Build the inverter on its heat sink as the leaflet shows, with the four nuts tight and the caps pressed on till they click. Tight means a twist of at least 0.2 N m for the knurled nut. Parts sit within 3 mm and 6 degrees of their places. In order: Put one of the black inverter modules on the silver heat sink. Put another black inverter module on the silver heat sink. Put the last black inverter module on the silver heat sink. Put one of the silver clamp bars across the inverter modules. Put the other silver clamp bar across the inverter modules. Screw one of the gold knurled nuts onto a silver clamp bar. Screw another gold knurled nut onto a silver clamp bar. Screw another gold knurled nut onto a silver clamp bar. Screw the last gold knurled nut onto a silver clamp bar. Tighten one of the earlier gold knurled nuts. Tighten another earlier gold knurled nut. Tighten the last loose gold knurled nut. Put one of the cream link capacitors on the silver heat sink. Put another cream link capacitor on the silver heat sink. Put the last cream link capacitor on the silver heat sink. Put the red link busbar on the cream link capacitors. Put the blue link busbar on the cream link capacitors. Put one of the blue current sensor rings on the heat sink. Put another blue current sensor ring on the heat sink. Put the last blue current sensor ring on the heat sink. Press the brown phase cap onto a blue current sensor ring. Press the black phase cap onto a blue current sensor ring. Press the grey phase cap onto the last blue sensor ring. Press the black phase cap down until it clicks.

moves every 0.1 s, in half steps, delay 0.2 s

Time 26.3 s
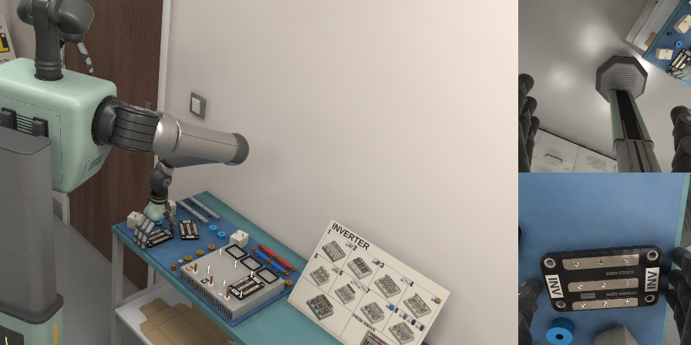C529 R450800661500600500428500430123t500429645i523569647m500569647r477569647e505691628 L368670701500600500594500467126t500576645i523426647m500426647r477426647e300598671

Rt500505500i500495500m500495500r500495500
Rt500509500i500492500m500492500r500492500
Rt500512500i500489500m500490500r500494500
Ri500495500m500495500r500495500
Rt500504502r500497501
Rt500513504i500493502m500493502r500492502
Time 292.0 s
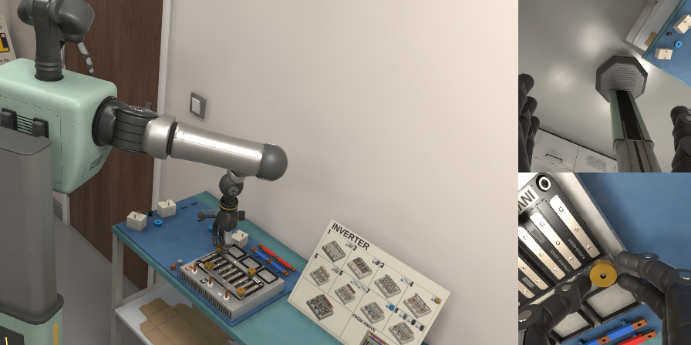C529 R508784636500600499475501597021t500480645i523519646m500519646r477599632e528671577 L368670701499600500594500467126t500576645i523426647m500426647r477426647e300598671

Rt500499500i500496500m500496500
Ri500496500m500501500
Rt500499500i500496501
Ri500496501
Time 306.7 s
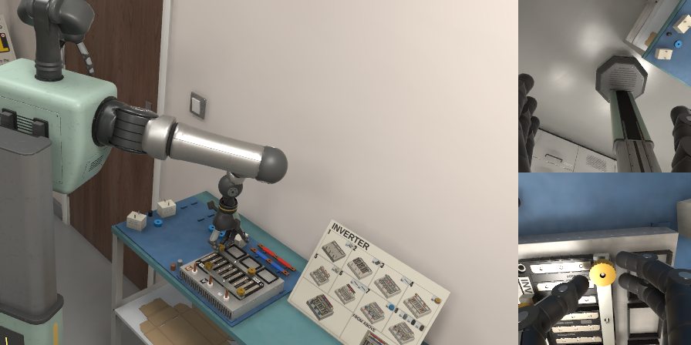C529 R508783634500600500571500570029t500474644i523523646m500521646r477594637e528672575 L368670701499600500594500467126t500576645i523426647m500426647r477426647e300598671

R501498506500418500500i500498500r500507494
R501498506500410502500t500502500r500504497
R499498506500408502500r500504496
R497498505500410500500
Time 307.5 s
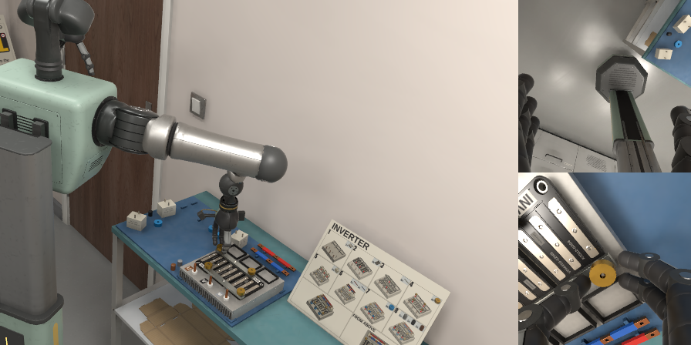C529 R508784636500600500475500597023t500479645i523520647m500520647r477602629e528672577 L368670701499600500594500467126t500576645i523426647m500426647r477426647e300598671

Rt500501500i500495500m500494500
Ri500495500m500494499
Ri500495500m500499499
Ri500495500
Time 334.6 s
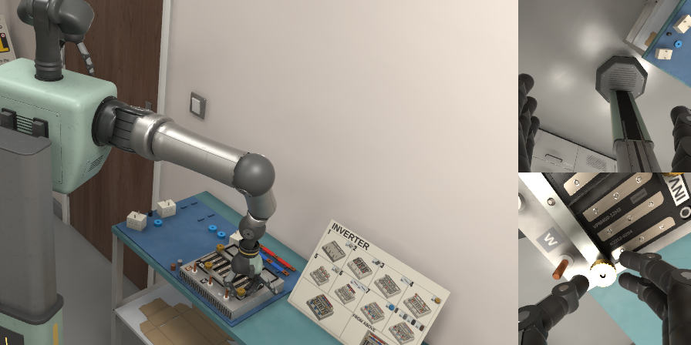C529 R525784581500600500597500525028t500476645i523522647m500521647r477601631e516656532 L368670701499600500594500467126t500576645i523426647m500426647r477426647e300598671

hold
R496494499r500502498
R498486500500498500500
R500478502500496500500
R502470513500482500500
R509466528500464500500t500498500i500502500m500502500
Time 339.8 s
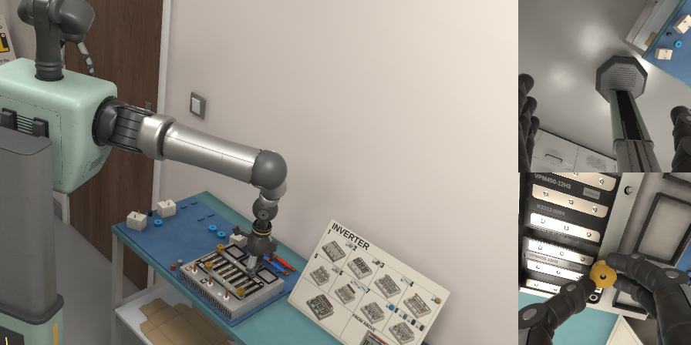C529 R535784608500600500549500587013t500483644i523510646m500514646r477586641e525663552 L368670701499600500594500467126t500576645i523426647m500426647r477426647e300598671

R496496497500536500500r500494503
R496498497500522500500
hold
hold
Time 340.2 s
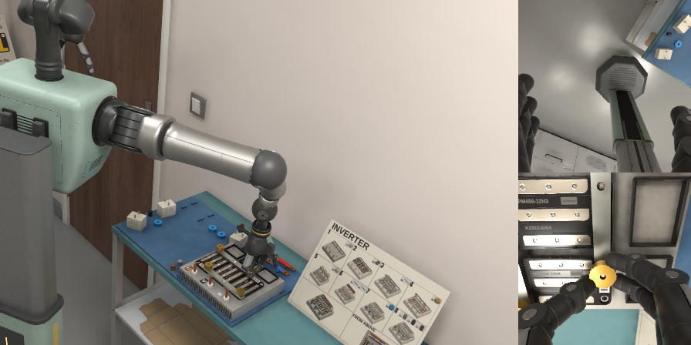C529 R534784607500600500569500572013t500483644i523510646m500514646r477579645e525663552 L368670701499600500594500467126t500576645i523426647m500426647r477426647e300598671

R496496497500516500500
R495496497500532500500
R495498497500538498500
R495496497500538498500
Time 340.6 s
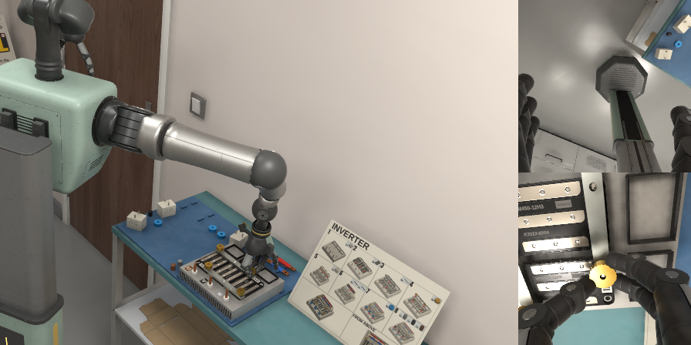C529 R534784607500600500577500563013t500483644i523510646m500514646r477578645e525663551 L368670701499600500594500467126t500576645i523426647m500426647r477426647e300598671

R495496497500538500500
R495498497500534500500
R496496497500522500500
hold
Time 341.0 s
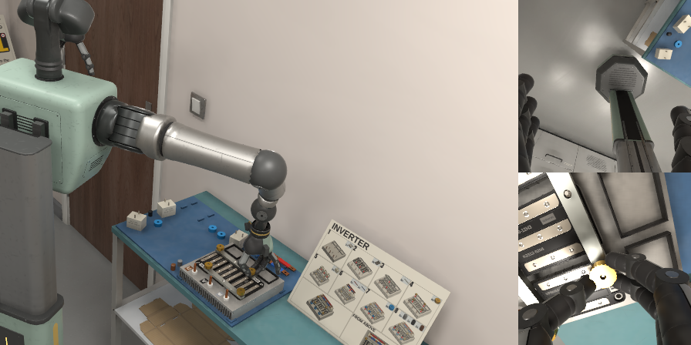C529 R534784607500600500592500539013t500483644i523510646m500514646r477578645e525663551 L368670701499600500594500467126t500576645i523426647m500426647r477426647e300598671

hold
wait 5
Rt500508497i500494498m500493497
Rt500501500i500499500m500499500
Rt500499500i500501500m500501500
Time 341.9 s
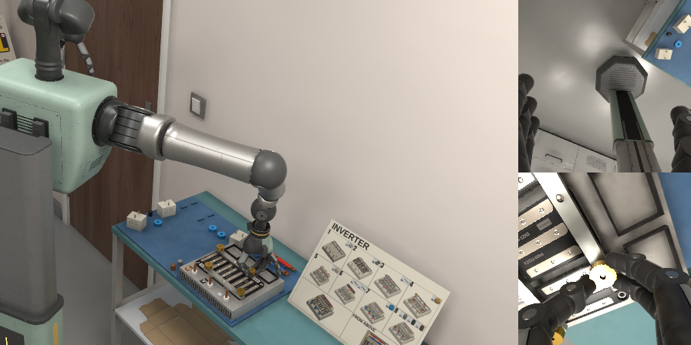C529 R534784607500600500593500536013t500483644i523510646m500514646r477578645e524663551 L368670701499600500594500467126t500576645i523426647m500426647r477426647e300598671

hold
Rt500500499i500501499m500501499
Rt500499499
Rt500495500i500505500m500505500r500502499
Rt500494500i500510500r500513493
Ri500511500r500516491
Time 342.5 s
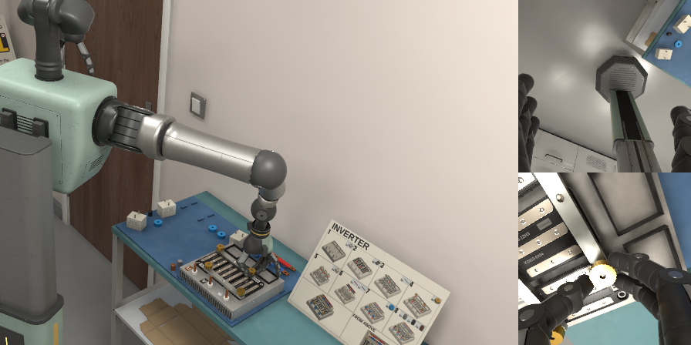C529 R534784607500600500593500536020t500480644i523514646m500517646r477579645e524663551 L368670701499600500594500467126t500576645i523426647m500426647r477426647e300598671

Rt500498500i500506500r500515490
R498496500500480500500t500501500i500501500m500501500r500512491
R502498502500442500500r500509493
R504498503500416500500r500506495
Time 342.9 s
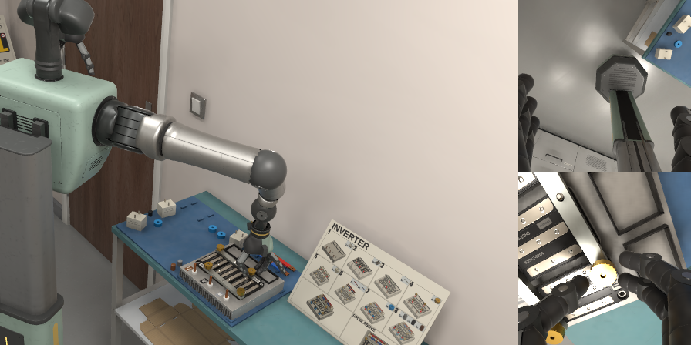C529 R534784607500600500591500542027t500476644i523522646m500521646r477596634e524663551 L368670701499600500594500467126t500576645i523426647m500426647r477426647e300598671

R501498504500408500500
R501498504500408500500r500501499
R501498506500408502500r500501499
R499498506500432502500t500502500i500498500m500497500
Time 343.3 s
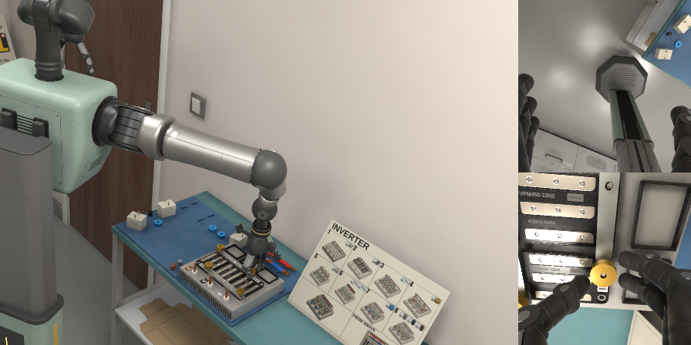C529 R535784608500600500545500589026t500477644i523521646m500521646r477602630e525663552 L368670701499600500594500467126t500576645i523426647m500426647r477426647e300598671

R498498502500468500500t500504500i500496500m500495500
hold
Rt500504500i500496500m500495500
R496498497500500500500t500504500i500496500m500495500
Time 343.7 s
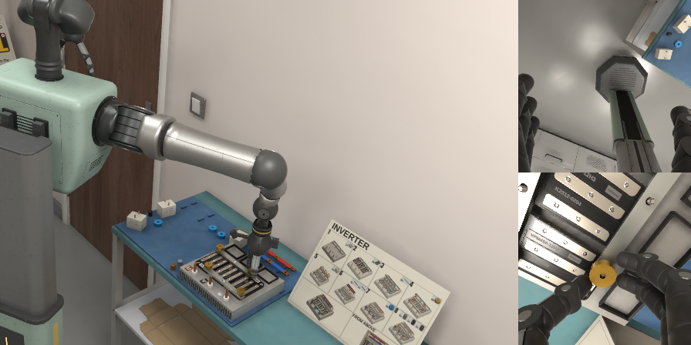C529 R535784609500600500515500599020t500480644i523518646m500517646r477602629e525663552 L368670701499600500594500467126t500576645i523426647m500426647r477426647e300598671

Ri500496500m500495500
Rt500499501i500496501m500500499
Rt500498500i500496500m500500499
R496498497500510500500i500495500
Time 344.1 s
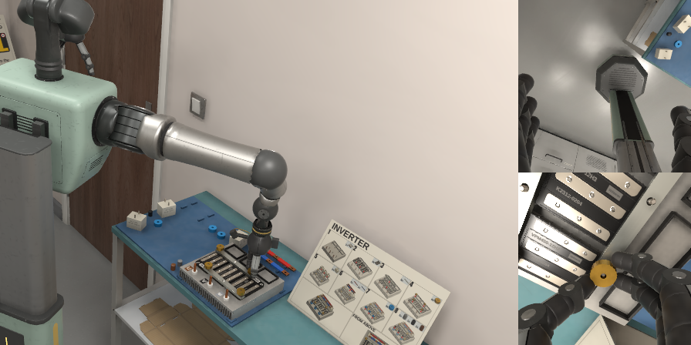C529 R535784608500600500515500599016t500481645i523514646m500515647r477602629e525663552 L368670701499600500594500467126t500576645i523426647m500426647r477426647e300598671

R496498497500526500500t500502500i500499500m500499500
R497498495500536498500t500511496i500493497m500492497r500497502
R497498493500540498500t500520492i500487493m500485494r500494505
R497498495500540500500t500524489i500482491m500480492r500494505
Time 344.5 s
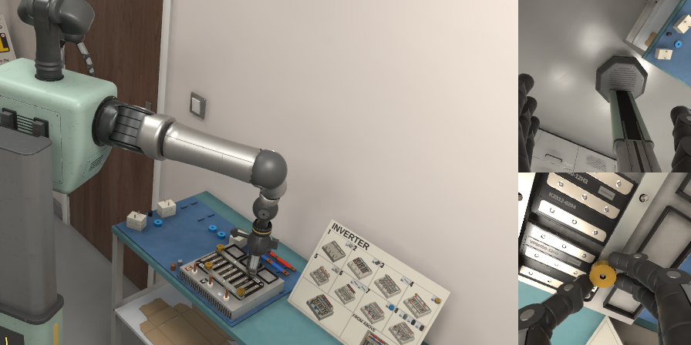C529 R535784608500600500532500595016t500482645i523512647m500516646r477601630e525663552 L368670701499600500594500467126t500576645i523426647m500426647r477426647e300598671

R496496497500540500500m500480492r500494505
R495496497500538500500i500482492r500494505
R495496497500538498500t500519491i500484493m500484493r500493505
R495496497500530498500t500515493i500487495m500487495r500493504
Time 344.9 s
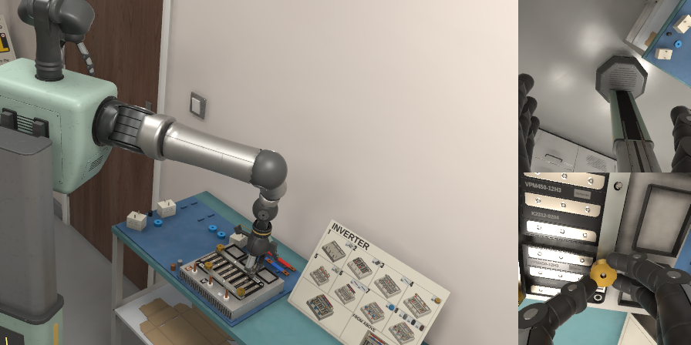C529 R535784607500600500558500581012t500484644i523511646m500514646r477594636e525663552 L368670701499600500594501467126t500576645i523426647m500426647r477426647e300598671

R496496499500514500500r500493504
Rr500493504
Rr500493504
Rt500518491i500485493m500484493r500493504
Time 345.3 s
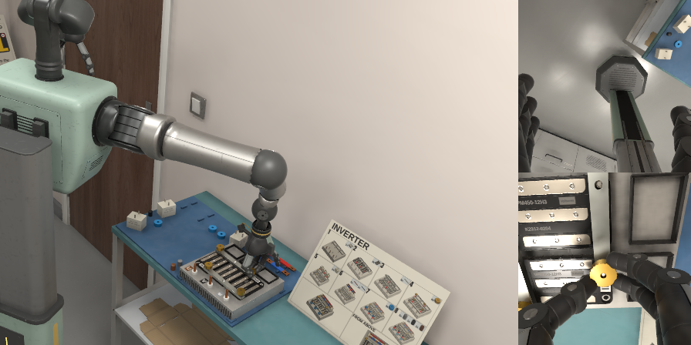C529 R534784607500600500569500572012t500484644i523511646m500514646r477586641e525663552 L368670701499600500594500467126t500576645i523426647m500426647r477426647e300598671

Rt500521490i500483492m500482492r500494503
Rt500523488i500481491m500480491
R496496501t500518492i500486494m500485494r500497501
Rt500517492m500486494
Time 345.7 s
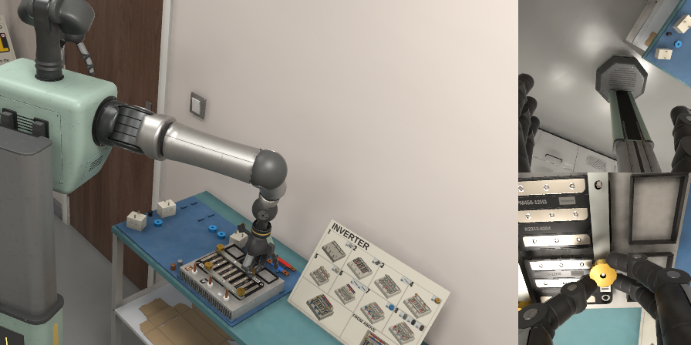C529 R535784607500600500569500572012t500484644i523511646m500514646r477577645e525663552 L368670701499600500594500467126t500576645i523426647m500426647r477426647e300598671

Rt500519491i500485493m500484493
Rt500522489i500483492m500482492
Rt500523488i500482491m500481491
R496496501500504500500r500501500
R494496499500516500500
R494496499500530500500
R494496499500538500500
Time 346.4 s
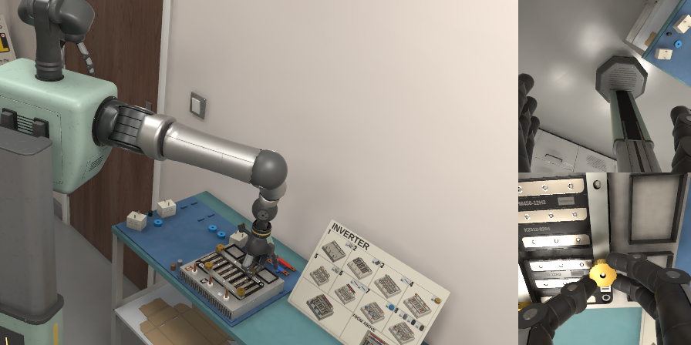C529 R534784607500600500573500569011t500484644i523511646m500513646r477578645e525663552 L368670701499600500594500467126t500576645i523426647m500426647r477426647e300598671

R492496498500538500500
R492496500500538498500
R494496501500536498500
R494496501502522500500
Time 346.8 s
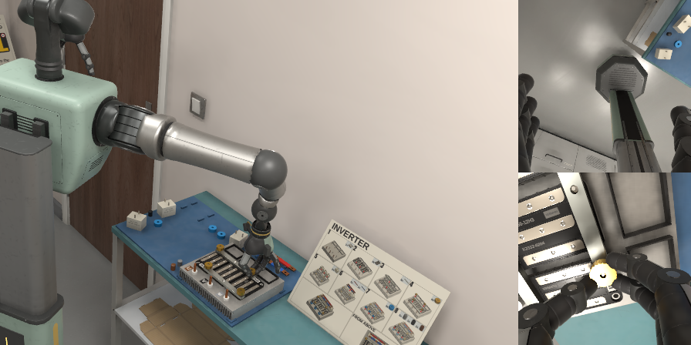C529 R534784606500600499589500545011t500484644i523511646m500513646r477578645e525663551 L368670701499600500594500467126t500576645i523426647m500426647r477426647e300598671

hold
R496496501500502500500
hold
hold
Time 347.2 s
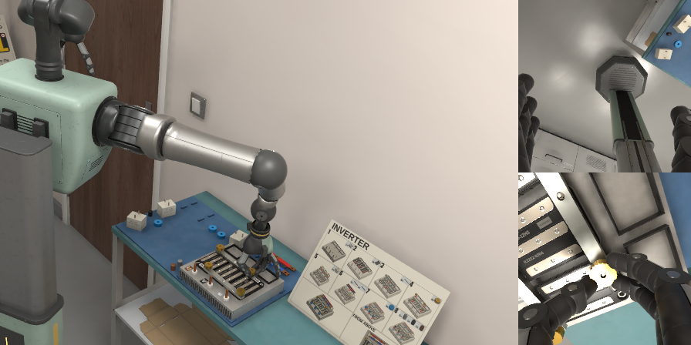C529 R534784606500600500593500536011t500485644i523511646m500513646r477578645e525662551 L368670701499600500594500467126t500576645i523426647m500426647r477426647e300598671

Rt500517492i500486494m500486494
Rt500506498i500495498m500495498
Rt500499500i500501500m500501500
hold
hold
